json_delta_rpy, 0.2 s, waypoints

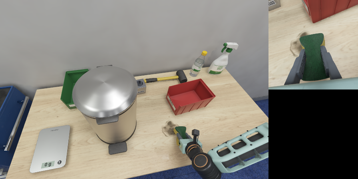R 577 203 50, 74 -10 -66, -14 -99 0, 33. Camera 397 495 749, 59 -11 -80, -18 -98 0

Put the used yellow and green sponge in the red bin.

{"arm": {"position": {"x": 9.0, "y": -4.7, "z": 23.9}, "rotation": {"roll": 0.0, "pitch": 2.6, "yaw": 1.5}, "grip": 0.38}}
